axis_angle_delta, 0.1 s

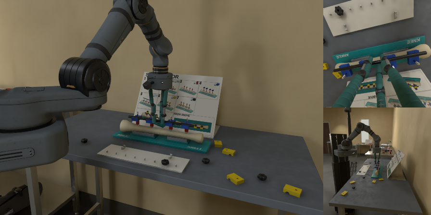R 545 221 954, 0 0 -100, -95 30 0, 28. Base. Camera 109 -679 1273, 43 87 -26, 90 -44 2

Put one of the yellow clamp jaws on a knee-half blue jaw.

position: 0.1 -0.2 2.2; rotation: -0.48 -0.11 0.87 0.1
base: 0.0 0.0 0.0
